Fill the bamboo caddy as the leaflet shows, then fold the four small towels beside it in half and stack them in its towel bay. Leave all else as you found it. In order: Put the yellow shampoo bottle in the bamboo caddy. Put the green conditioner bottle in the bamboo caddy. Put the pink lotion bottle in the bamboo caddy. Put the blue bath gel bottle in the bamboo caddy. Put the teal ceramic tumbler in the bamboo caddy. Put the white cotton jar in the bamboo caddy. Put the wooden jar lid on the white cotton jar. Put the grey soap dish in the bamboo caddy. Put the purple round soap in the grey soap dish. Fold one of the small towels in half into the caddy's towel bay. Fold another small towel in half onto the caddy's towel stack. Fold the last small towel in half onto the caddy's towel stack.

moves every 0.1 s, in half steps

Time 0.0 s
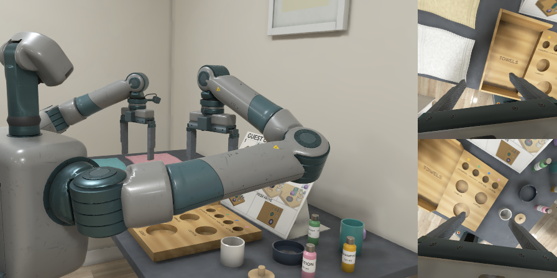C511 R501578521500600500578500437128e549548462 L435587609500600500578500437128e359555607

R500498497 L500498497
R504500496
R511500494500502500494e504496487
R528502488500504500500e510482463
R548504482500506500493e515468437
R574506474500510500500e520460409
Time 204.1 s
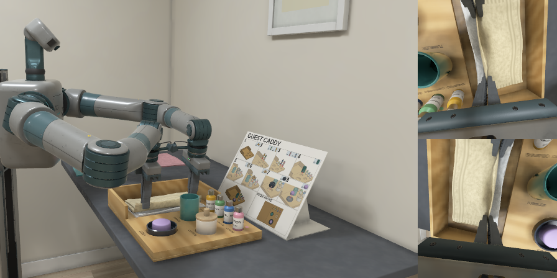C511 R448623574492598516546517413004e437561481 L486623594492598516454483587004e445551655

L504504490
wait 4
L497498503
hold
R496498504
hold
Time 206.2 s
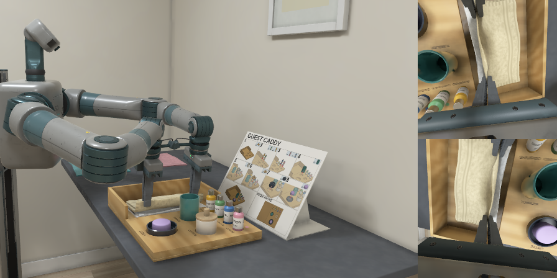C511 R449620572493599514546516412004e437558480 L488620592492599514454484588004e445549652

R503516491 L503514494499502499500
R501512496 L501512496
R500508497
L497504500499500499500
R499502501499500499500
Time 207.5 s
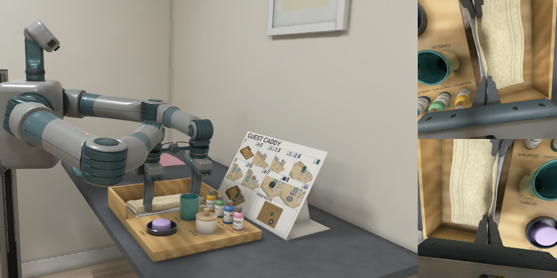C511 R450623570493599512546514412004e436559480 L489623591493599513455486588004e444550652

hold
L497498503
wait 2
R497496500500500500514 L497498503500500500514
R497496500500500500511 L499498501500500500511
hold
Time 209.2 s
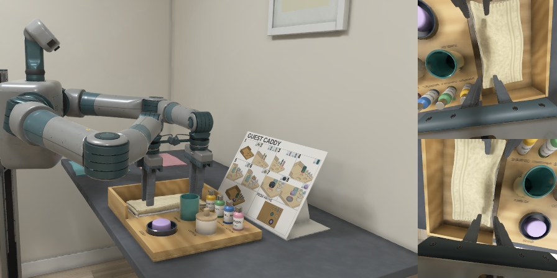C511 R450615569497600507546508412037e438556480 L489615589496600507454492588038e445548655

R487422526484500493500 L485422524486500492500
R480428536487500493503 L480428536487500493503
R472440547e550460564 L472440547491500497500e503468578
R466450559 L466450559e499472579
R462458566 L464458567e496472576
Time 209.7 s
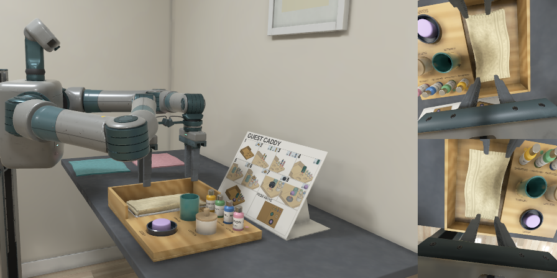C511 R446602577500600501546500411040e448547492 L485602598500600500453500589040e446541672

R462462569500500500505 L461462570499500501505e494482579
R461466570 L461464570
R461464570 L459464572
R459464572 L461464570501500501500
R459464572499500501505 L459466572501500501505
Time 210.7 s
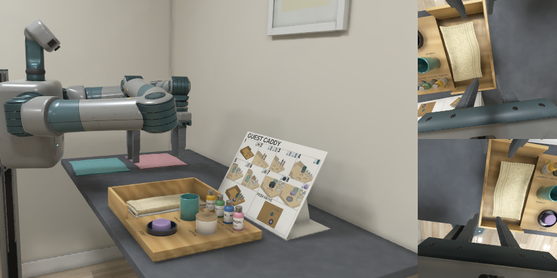C511 R432589604500600500546500411050e462535526 L471589624500600500453500588050e441534702

R488490519501500499504 L488490519501500501504
hold
R496496504500500500497
L497498500500500500497
hold
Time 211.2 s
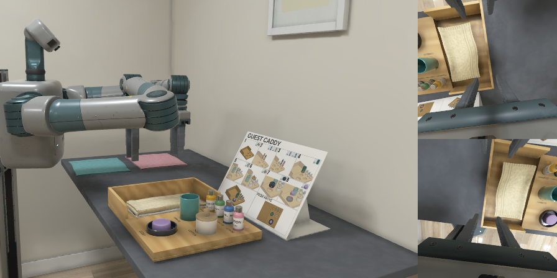C511 R431588606500600500546500411052e463534529 L470589626499600500453500588051e440533704

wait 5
R499500499
hold
hold
hold
hold
B499502501
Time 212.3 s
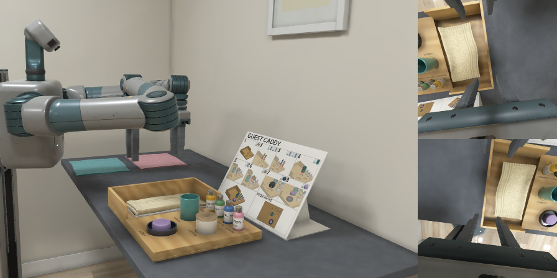C511 R431589605500600500546500411052e463534529 L470589626499600500453500588051e440534704

B496509503
B490520507
B485531511
B480540515
B477548517
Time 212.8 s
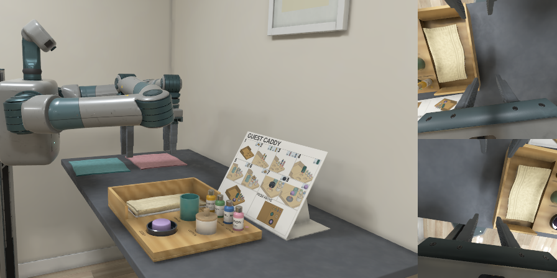C511 R422589622500600500549500413052e458534544 L460589644499600500450500587051e429533718

B473554519
B471558521
B470560523
B470561523
L499498501 B471560522
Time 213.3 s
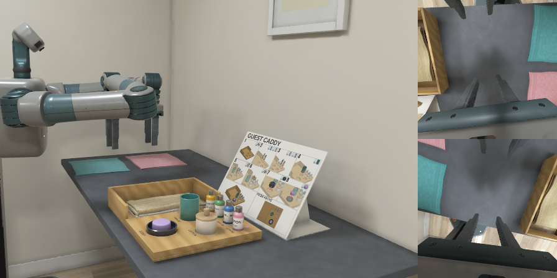C511 R400589656500600500556500417052e442534580 L436589682499600500443500582051e401533752

B472556520
B475550518
B479543516
B484534513
B488524509
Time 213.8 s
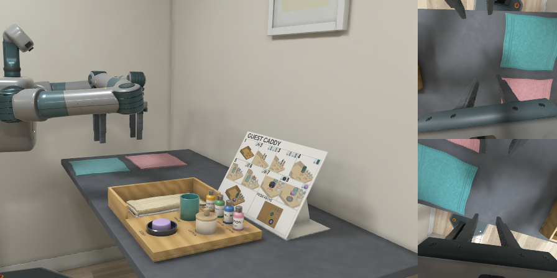C511 R382588682500600499561499420052e427534609 L416589709500600499439500579051e375534778

B493514505
hold
hold
hold
hold
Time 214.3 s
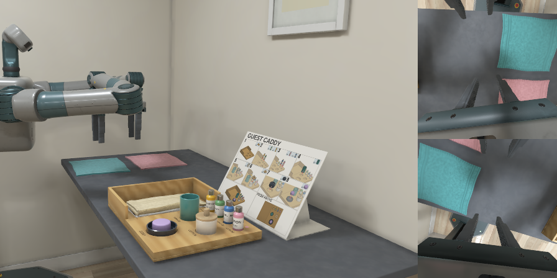C511 R380589683500600500561500421052e425534613 L415589710499600500438500579051e371534782

hold
R490500507 L492498506
R488502513500502500500 L489502512500502500500
R478506529500504500500 L481506523500504500500
R466510545500508500500 L471510536500508500500
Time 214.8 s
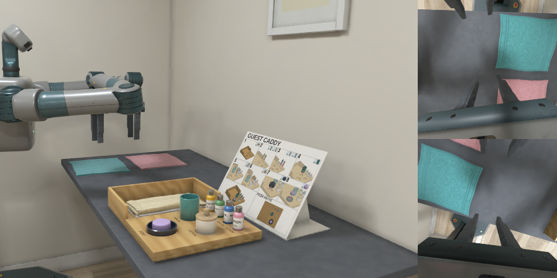C511 R378589686500600500560500420052e425534616 L413589713499600500439500580051e370534783

R451516566500510500500 L459514552500510500500
R438518579500512500500 L449518565500512500500
R432522590500512500500 L443522572500514500500
R429522592501512499500 L441522574500514500500
R428524594501514499500e472506625 L441524574500514500500
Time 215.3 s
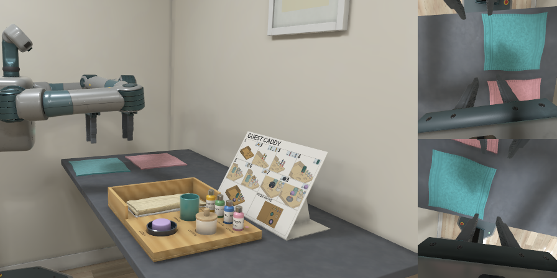C511 R366594703500600499553499415052e423535639 L403594726500600500447500585051e362538797

R429528592501514499500e469504617 L443526572500514500500
R432534590503512500500 L443534572500512500500
R433542585501510501500 L441542574500510500500
R437554581 L444554574e428530567
R443562575 L444562571501504501500
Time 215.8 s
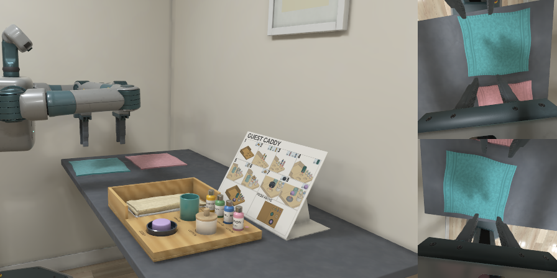C511 R353602721500600499546499411052e415538663 L392602742501600499453501588051e348544811

R451562564 L452562562
R460554551 L459554549
R471540533 L471540533
R481526520 L481526520
R490514510501500499500
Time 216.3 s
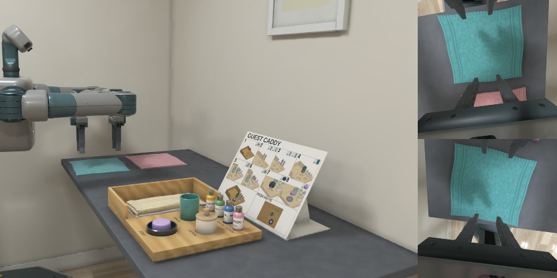C511 R346612730500600499546499411052e409545674 L385612750500600500454500589051e337549820

hold
hold
L499498499
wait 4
R500498494 L501498496
hold
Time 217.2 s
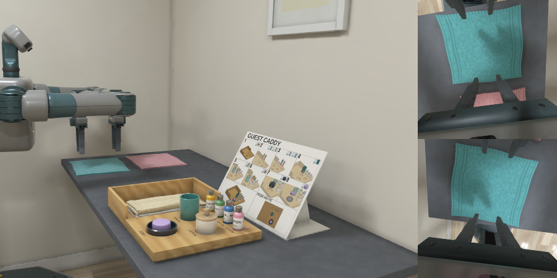C511 R346613731500600500546499411052e409545675 L385612751500600500454500589051e337550820

L500498494
R500498497
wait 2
R499506499 L500506497
R497518497 L500518497
R497538497 L498538496
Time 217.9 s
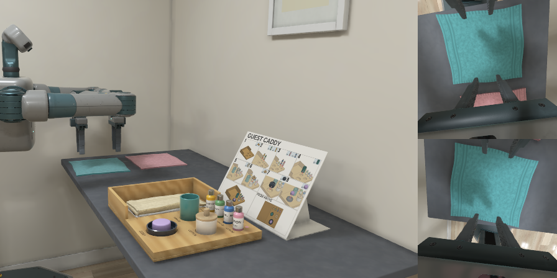C511 R346614731500600499546499411052e409546675 L385613751500600500454500589051e337550820

R496556499 L498556493
R496568499501500501500 L498568493
R496572499 L498572493
R496558499 L498560496
R496542499 L498542496
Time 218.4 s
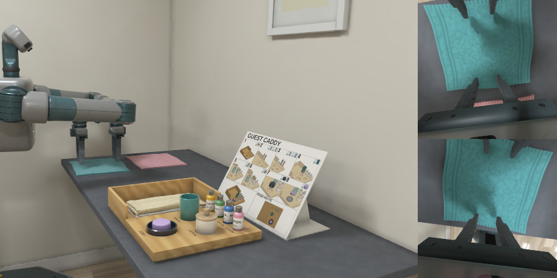C511 R345627731500600500546500411052e409555675 L385627750500600500454500589051e337558819

R499522499
L497508497
hold
hold
R499498499 L500498497
hold
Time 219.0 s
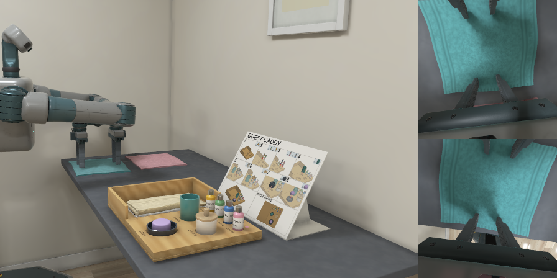C511 R345630731500600500546500411052e408557675 L385630750500600500454500589051e337560819

R499500499 L500500497
R499504499 L500504497
R499508499 L499508499
R499510499 L499510499499500501500
R499510499 L499510499
R497510497 L500510497
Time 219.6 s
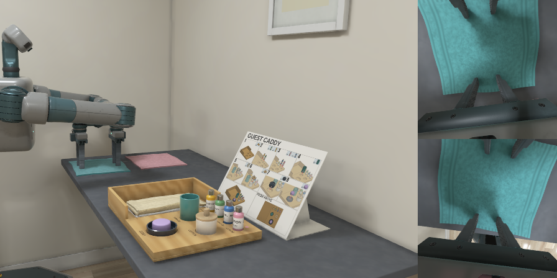C511 R345631731500600500546500411052e408558675 L385631750500600500454500589051e337561819

R497510497 L500508497
R499498499 L499498499
hold
hold
hold
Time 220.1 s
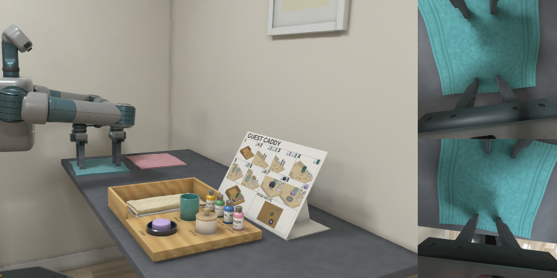C511 R345631731500600500546500411052e408558675 L385631750499600499454500589051e336561819

hold
hold
R498500496
L498500496
R498502496 L498502496
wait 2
R497502497
R497504497 L500502497
hold
R497502497500500500490 L500504497500500500490
R497502497500500500490 L500504497500500500490
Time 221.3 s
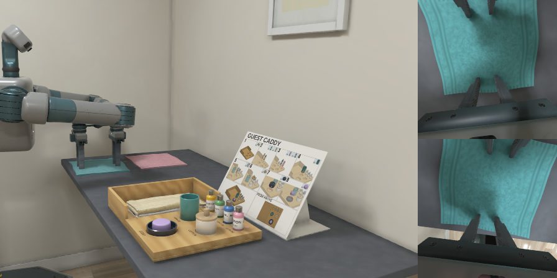C511 R345632731500600500546500411042e408558675 L385632750500600500454500589042e337561819

R500504497500500500490 L499502499500500500490
R500504497500500500490 L499502499500500500490
R500504497500500500490 L499504499500500500490
R500502497500500500490 L499504499500500500490
R500502497500500500490 L499504499500500500490
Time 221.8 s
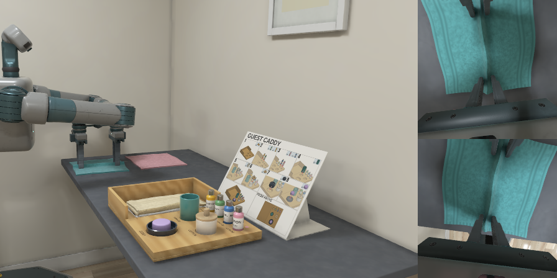C511 R345632731500600500546500411022e408558675 L385632750500600499454500589023e336561819

R500504497500500500490 L499502499500500500490
R499504499500500500490 L499502499500500500491
R499504499500500500493 L499504499500500500493
R499502499500500500494 L499504499500500500495
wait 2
R500504497 L499502499
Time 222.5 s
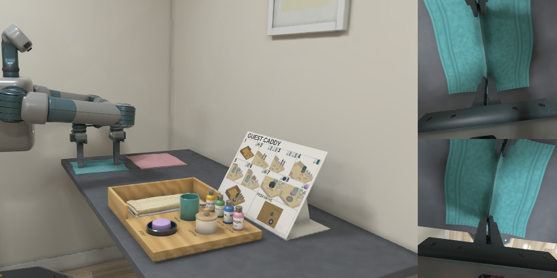C511 R345632731500600500546500411006e408558675 L385632750500600499454501589005e336561819

R500504497500500500490 L499502499500500500490
hold
L499504499
R499502499
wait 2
R500496497 L499498499
R500488497 L499488499
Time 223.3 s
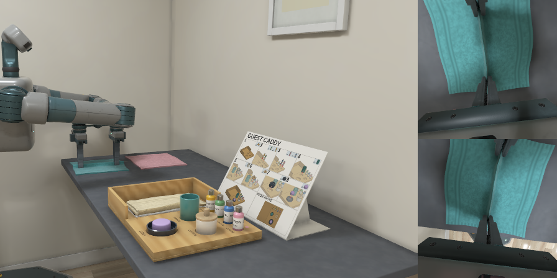C511 R345632731500600500546500411004e408558675 L385632750500600499454501589004e336561819

R500472497 L499472499503498500500
R498456496 L499454499
R497434497 L498432496
R498418496 L498418496
R500408497 L500406497
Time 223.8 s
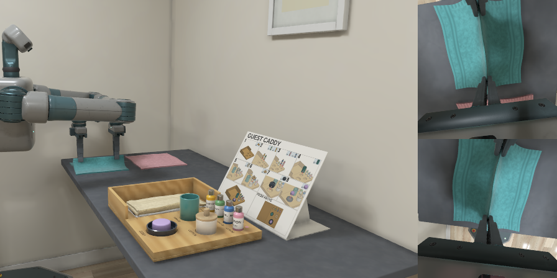C511 R345622731500600500546500411004e409552675 L385622750500600500453500588004e337556819

R501404496 L500404497
R503404494 L501402496
R504404493 L503404494
R510406487 L508406491
R518410481500498500500 L512410490
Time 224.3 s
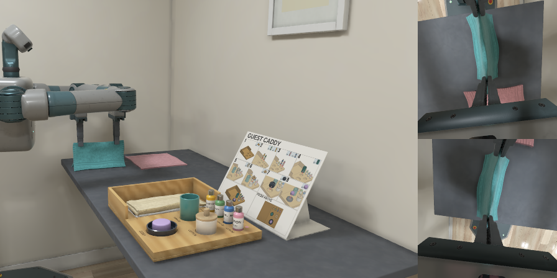C511 R346603730500600500546500411004e409539674 L385603749500600500453500588004e339545819

R533424468500490500500 L524422487501492501500e526448478
R548438458500482500500 L531438482503482500500
R561458447500476500500 L540458478501474499500
R566472442500474500500 L542472476501472499500
R561484445500474500500 L539484479500474500500
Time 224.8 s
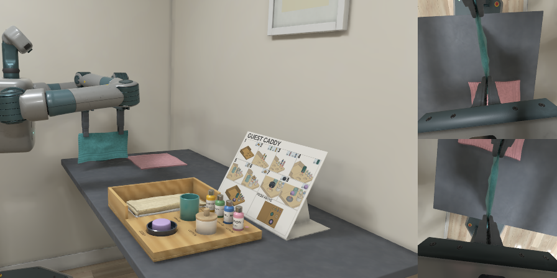C511 R356591722500600501556501417004e415533662 L392591746500600501443499582004e345537814

R551490455499478499500 L532490484500478500500
R536494465499484499500 L524492487499484499500
R522496477499490499500 L514494491500490497500
R511498486
R504498493
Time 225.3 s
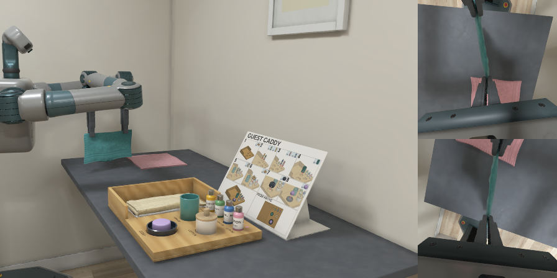C511 R364589715500600500565500424004e419534653 L397589744500600500435500576004e348536811

R501498496500498500500 L500498497500498500500
hold
R499498499
hold
hold
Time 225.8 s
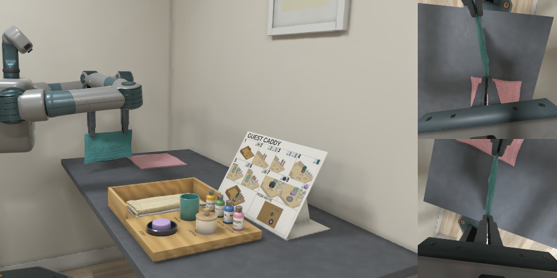C511 R364589715500600500565500424004e419534652 L397589744500600500434500575004e348536811

hold
hold
hold
hold
B502496498
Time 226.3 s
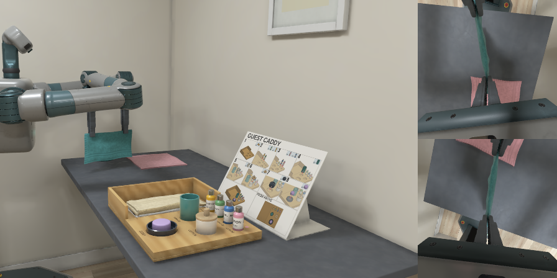C511 R364589715500600500565500424004e419534652 L397589744500600500434500575004e348536811

B505487494
R500500497 B509476489
R503500491 B514465485
B517456480
B520448477
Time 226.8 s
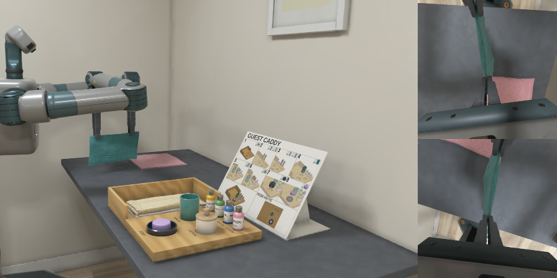C511 R376589700500600500562500421004e428534635 L410589727500600500438500578004e365536796

B522442474
B524438472
B524436471
B523437471
B522439472
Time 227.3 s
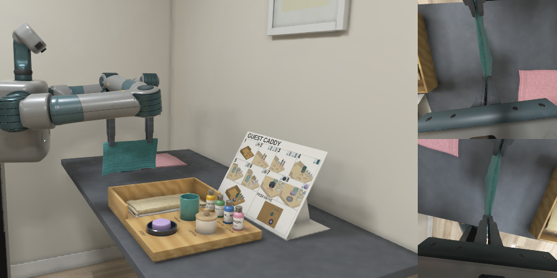C511 R400590664500600500554500416004e445534594 L437589687500600500445500584004e398536761

B521443474
B520450477
B517458481
L497500503500502500500 B513467485
R496498504 B508478490
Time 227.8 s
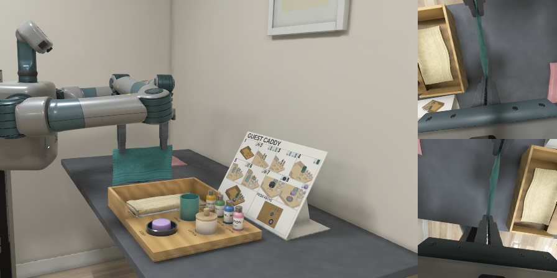C511 R416590634500600501547501412004e456534561 L455589654500600501452499588004e422536731

B504489495
hold
hold
hold
hold
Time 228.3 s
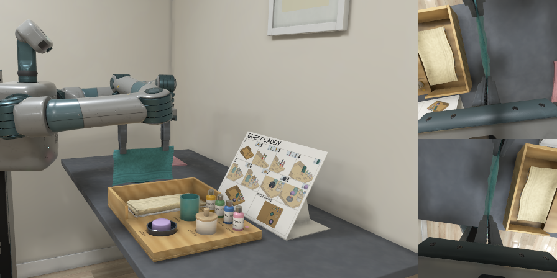C511 R417589632500600500547500412004e457534558 L456589652500600500453500588004e424536728

hold
hold
hold
hold
hold
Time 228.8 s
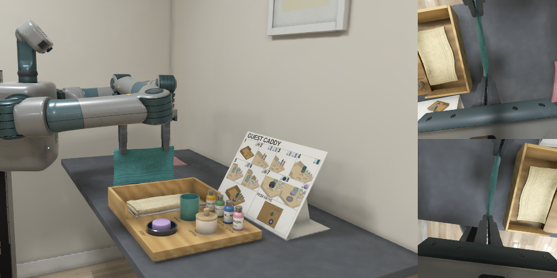C511 R417589631500600500546500411004e457534558 L457590651500600500453500588004e424536727

hold
hold
hold
hold
hold
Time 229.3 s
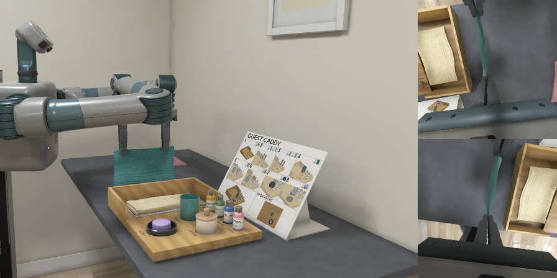C511 R418589631500600500547500411004e457534558 L457590651500600500453500588004e424536727

hold
hold
hold
hold
hold
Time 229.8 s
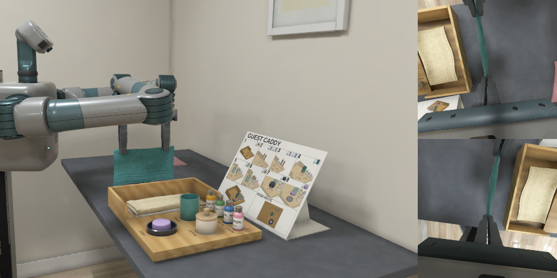C511 R418589631500600500547500411004e457534558 L457590651500600500453500588004e424536727

hold
hold
hold
hold
hold
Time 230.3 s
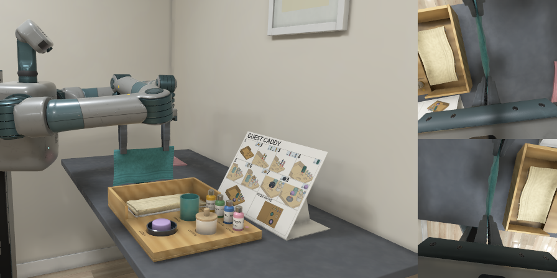C511 R418589631500600500547500411004e457534558 L457590651500600500453500588004e424536727

hold
hold
hold
hold
hold
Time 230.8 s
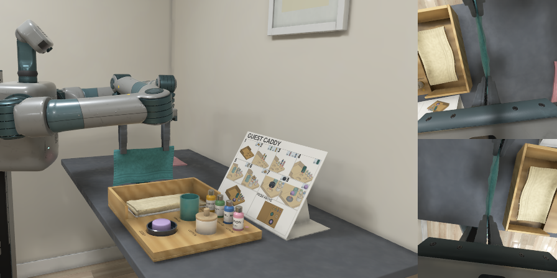C511 R418589631500600500547500411004e457534558 L457590651500600500453500588004e424536727

hold
hold
R501500493 L500498494
R503500489 L503500489
R509502479 L509502479
